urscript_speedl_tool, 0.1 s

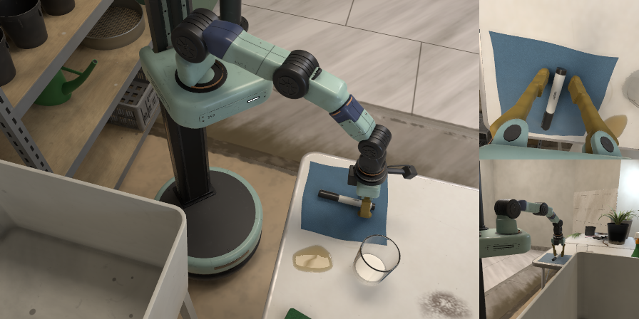R 311 867 500, 17 98 -5, -28 0 -96, 36. Camera 886, 1 81 58, 100 -1 0

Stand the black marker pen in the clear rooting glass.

speedl(in_tool([0.000, 0.000, 0.000, 0.00, 0.00, 0.00]), a=5)
rq_move(255)
